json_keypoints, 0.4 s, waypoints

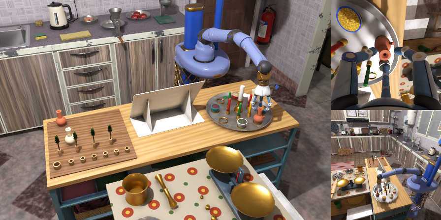R 731 52 114, 13 2 -99, 82 -56 10, 46, tips 0 -31 146, 26 15 147, -27 15 147. Base. Camera 1940 -960 1176, -76 27 -59, 33 94 0
{"arm": {"points": [715.1, 49.8, 232.9, 704.1, 70.7, 110.8, 758.2, 34.0, 117.3], "thumb": [0.0, -31.1, 146.4], "index": [26.4, 15.0, 146.9], "middle": [-26.9, 15.4, 146.8]}, "base": [0.0, 0.0, 0.000]}

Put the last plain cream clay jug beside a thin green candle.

{"arm": {"points": [691.9, -34.6, 318.8, 679.9, -18.6, 196.0, 736.5, -51.4, 203.8], "thumb": [0.0, -31.6, 146.3], "index": [26.5, 15.1, 146.9], "middle": [-27.0, 15.4, 146.7]}, "base": [0.0, 0.1, 0.000]}
